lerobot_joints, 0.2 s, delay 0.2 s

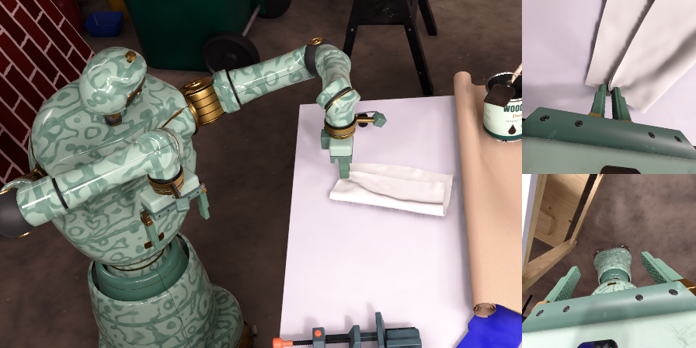R joints 145 20 -96 94 -94 117 -145, 472 -53 1056, 0 0 -100, 0 -100 0, 110. L joints 130 63 -94 100 153 -135 -47, 514 358 970, -3 3 -100, 69 -72 -4, 12. Torso joints 163. Camera 1564 -522 2188, -64 40 -66, 62 77 -13
{"right_j1.pos": 145.2, "right_j2.pos": 19.9, "right_j3.pos": -95.5, "right_j4.pos": 94.0, "right_j5.pos": -93.5, "right_j6.pos": 117.0, "right_j7.pos": -145.2, "right_grip.pos": 100, "left_j1.pos": 129.9, "left_j2.pos": 62.5, "left_j3.pos": -93.5, "left_j4.pos": 100.4, "left_j5.pos": 153.4, "left_j6.pos": -135.2, "left_j7.pos": -46.6, "left_grip.pos": 11, "t1.pos": 162.8}

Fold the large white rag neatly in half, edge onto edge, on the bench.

{"right_j1.pos": 145.3, "right_j2.pos": 19.8, "right_j3.pos": -95.5, "right_j4.pos": 94.0, "right_j5.pos": -93.5, "right_j6.pos": 117.1, "right_j7.pos": -145.2, "right_grip.pos": 100, "left_j1.pos": 131.5, "left_j2.pos": 63.2, "left_j3.pos": -94.2, "left_j4.pos": 100.3, "left_j5.pos": 155.0, "left_j6.pos": -137.0, "left_j7.pos": -46.1, "left_grip.pos": 21, "t1.pos": 162.6}
